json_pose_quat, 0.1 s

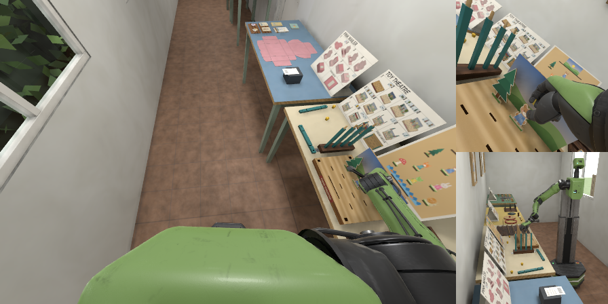R 385 -626 916, 9 -23 -97, 47 -85 25, 18, tips 15 43 123, 21 78 126, 4 74 126, -9 33 67. Base. Camera 117 2 1590, 51 2 -86, 3 -100 0
{"arm": {"position": [0.385, -0.626, 0.916], "rotation": [0.124, 0.961, 0.247, 0.016], "gripper": 0.018, "thumb": [0.015, 0.043, 0.123], "index": [0.021, 0.078, 0.126], "middle": [0.004, 0.074, 0.126], "ring": [-0.009, 0.033, 0.067]}, "base": [0.000, 0.000, 0.000]}

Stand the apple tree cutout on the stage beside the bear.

{"arm": {"position": [0.385, -0.627, 0.919], "thumb": [0.015, 0.042, 0.123], "index": [0.021, 0.077, 0.126]}}
